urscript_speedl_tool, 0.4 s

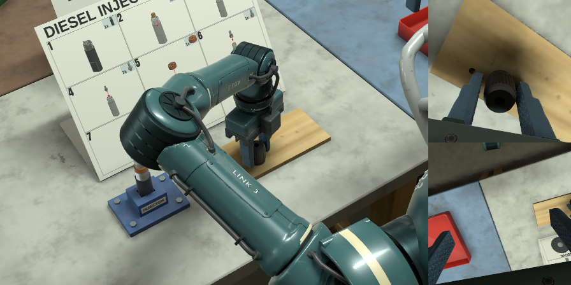R 295 611 886, 0 100 0, -88 0 -47, 110. L 9 949 896, 0 100 -1, 62 0 78, 39. Base. Camera 978, -5 71 70, 100 7 0

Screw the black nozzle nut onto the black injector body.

speedl(in_tool([0.000, 0.000, 0.000, 0.00, 0.00, 0.00]), a=5) # right
rq_move(0) # right
speedl(in_tool([-0.002, 0.001, 0.000, -0.01, 0.01, 0.00]), a=5) # left
rq_move(185) # left
set_base([0.000, 0.000, 0.000])
